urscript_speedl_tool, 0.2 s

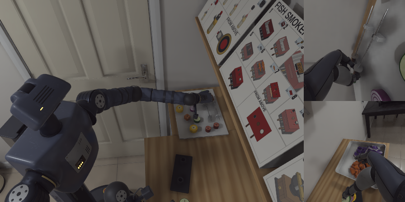R 12 791 231, 69 64 33, 18 28 -94, 96, tips 15 -12 123, 21 106 124, 4 106 125, -13 107 122, -28 104 102. L 249 1084 1029, 6 76 65, -99 12 -6, 2, tips 15 -35 124, 15 -60 126, 6 -44 70, -10 -40 62, -21 -40 56. Base. Camera 1967, -6 72 70, 100 8 0

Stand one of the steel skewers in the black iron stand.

speedl(in_tool([0.000, 0.000, 0.000, 0.00, 0.00, 0.00]), a=5) # right
rq_move(0) # right
set_thumb([0.000, 0.000, 0.000]) # right
set_index([0.000, 0.000, 0.000]) # right
set_middle([0.000, 0.000, 0.000]) # right
set_ring([0.000, 0.000, 0.000]) # right
set_little([0.000, 0.000, 0.000]) # right
speedl(in_tool([-0.016, -0.001, -0.020, 0.00, 0.00, 0.00]), a=5) # left
rq_move(255) # left
set_thumb([0.000, 0.000, 0.000]) # left
set_index([0.000, 0.000, 0.000]) # left
set_middle([0.000, -0.001, -0.009]) # left
set_ring([0.000, 0.000, -0.009]) # left
set_little([-0.001, 0.000, -0.006]) # left
set_base([0.000, 0.000, 0.00])
